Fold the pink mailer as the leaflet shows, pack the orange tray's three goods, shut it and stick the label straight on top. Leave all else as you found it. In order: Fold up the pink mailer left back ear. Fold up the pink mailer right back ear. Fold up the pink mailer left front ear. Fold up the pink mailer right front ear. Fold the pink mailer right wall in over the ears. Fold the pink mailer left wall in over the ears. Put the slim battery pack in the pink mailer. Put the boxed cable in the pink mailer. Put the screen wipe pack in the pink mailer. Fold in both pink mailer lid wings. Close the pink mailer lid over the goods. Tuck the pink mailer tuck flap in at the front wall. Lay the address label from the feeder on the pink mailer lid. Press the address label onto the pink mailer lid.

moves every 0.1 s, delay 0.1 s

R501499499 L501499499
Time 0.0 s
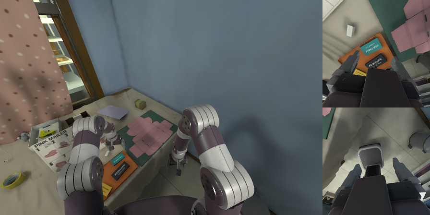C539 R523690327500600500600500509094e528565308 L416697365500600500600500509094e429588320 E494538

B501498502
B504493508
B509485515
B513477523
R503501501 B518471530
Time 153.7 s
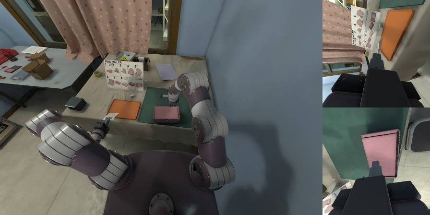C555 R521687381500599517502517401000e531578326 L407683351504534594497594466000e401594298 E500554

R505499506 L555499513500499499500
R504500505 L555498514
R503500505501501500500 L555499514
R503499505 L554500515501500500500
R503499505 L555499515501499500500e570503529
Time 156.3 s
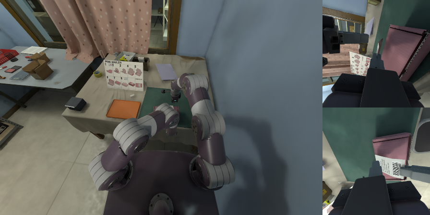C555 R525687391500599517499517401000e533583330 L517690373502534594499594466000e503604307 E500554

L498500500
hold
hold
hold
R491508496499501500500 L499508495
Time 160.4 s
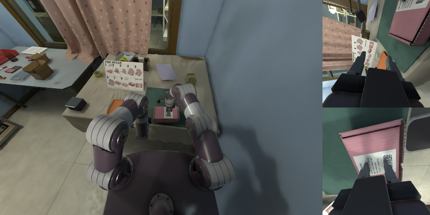C555 R516709380500600503498503400043e527600334 L470684366502534594500594466060e471596318 E500554

R501491499500500500540 L501498498
R501498498500500500530
R500504499
R500508499
R500509500
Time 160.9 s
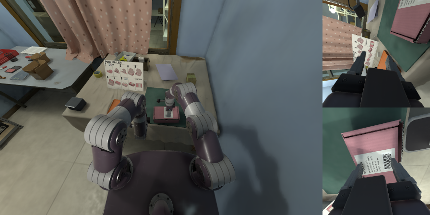C555 R516708380500600503498503400084e527599334 L468683366501534594500594466060e470595318 E500554

R500507499
hold
R500502498
R500497498
R500494498
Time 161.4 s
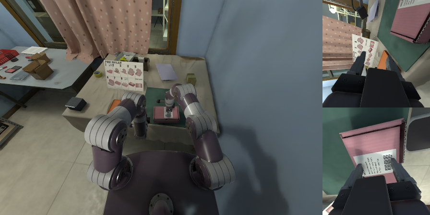C555 R516709380500600503498503400084e527599334 L468683366501534594500594466060e470595318 E500554

R500494499
hold
hold
hold
hold
hold
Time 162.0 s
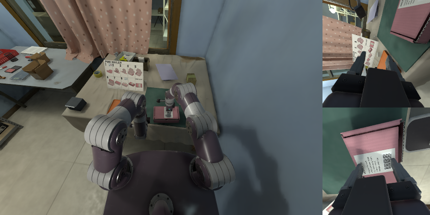C555 R516708380500600503498503400084e527598333 L468683366501534594500594466060e470595318 E500554

L501499499
hold
hold
hold
R506479498503500500500
R515460496505500500500
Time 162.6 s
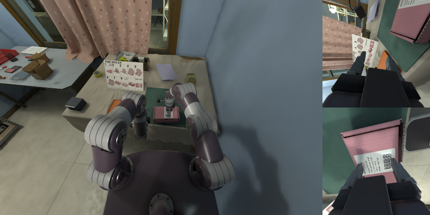C555 R517705379500600505498505400084e528594332 L469683366501534594500594466060e471595317 E500554

R527460493507500500500
R537470491507500500500 L501499499
R544475492506500500500
R547476493505500500500
R548477493504500499500
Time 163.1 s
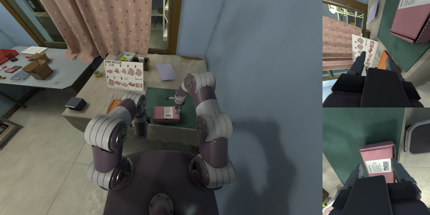C555 R534689376500599516498516401084e537578326 L469683367501534594500594466060e470595318 E500554

R545478493504500499500
R527487494
R510495497
hold
hold
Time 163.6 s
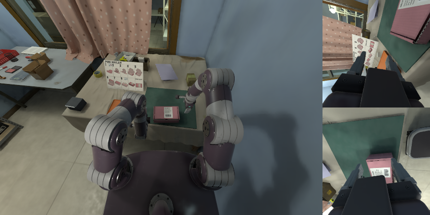C555 R549682374500598521498521402084e547570321 L469683367501534594500594466060e470595318 E500554

hold
hold
hold
hold
hold
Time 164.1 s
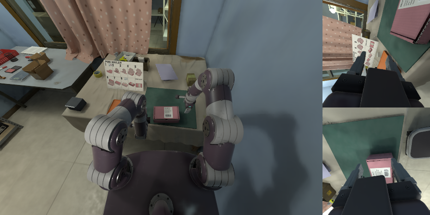C555 R549682374500598521498521402084e547570321 L469683367501534594500594466060e470595318 E500554

hold
hold
hold
hold
hold
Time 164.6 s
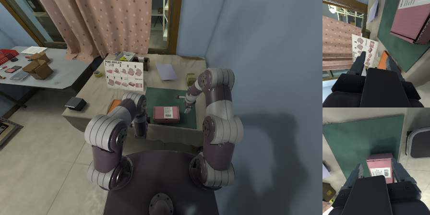C555 R549682374500598521498521402084e547570321 L469683367501534594500594466060e470595318 E500554

done
